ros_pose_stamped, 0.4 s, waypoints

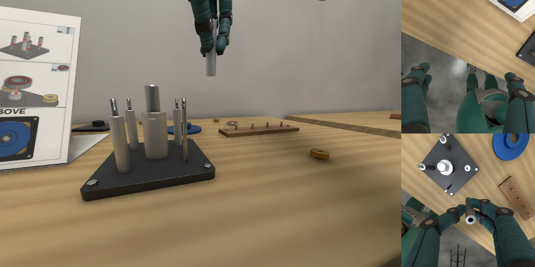R 328 -212 180, 3 -6 -100, 44 -90 7, 3, tips 0 -12 145, 12 9 146, -12 9 146. L 330 150 179, 0 0 -100, 0 -100 0, 126, tips 0 75 145, 12 -74 147, -12 -74 147. Base. Camera 170 -60 102, 74 -62 -26, -65 -76 0
right_pose: {position: {x: 0.3277, y: -0.2117, z: 0.1799}, orientation: {x: 0.974, y: 0.224, z: 0.006, w: 0.034}}
right_gripper: {position: 0.0034}
right_thumb: {thumb_x: 0.0000, thumb_y: -0.0116, thumb_z: 0.1447}
right_index: {index_x: 0.0115, index_y: 0.0088, index_z: 0.1461}
right_middle: {middle_x: -0.0115, middle_y: 0.0090, middle_z: 0.1463}
left_pose: {position: {x: 0.3305, y: 0.1496, z: 0.1786}, orientation: {x: -1.000, y: 0.000, z: 0.000, w: 0.001}}
left_gripper: {position: 0.1261}
left_thumb: {thumb_x: 0.0000, thumb_y: 0.0751, thumb_z: 0.1454}
left_index: {index_x: 0.0115, index_y: -0.0741, index_z: 0.1465}
left_middle: {middle_x: -0.0115, middle_y: -0.0741, middle_z: 0.1465}
base: {forward: 0.0000, left: 0.0000, turn_left: 0.000}

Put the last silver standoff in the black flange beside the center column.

right_pose: {position: {x: 0.3183, y: -0.1550, z: 0.1661}, orientation: {x: 0.982, y: 0.185, z: 0.005, w: 0.034}}
right_gripper: {position: 0.0000}
right_thumb: {thumb_x: 0.0000, thumb_y: -0.0016, thumb_z: 0.1402}
right_index: {index_x: 0.0115, index_y: 0.0012, index_z: 0.1431}
right_middle: {middle_x: -0.0115, middle_y: -0.0004, middle_z: 0.1424}
left_pose: {position: {x: 0.3304, y: 0.1495, z: 0.1786}, orientation: {x: -1.000, y: 0.000, z: 0.000, w: 0.000}}
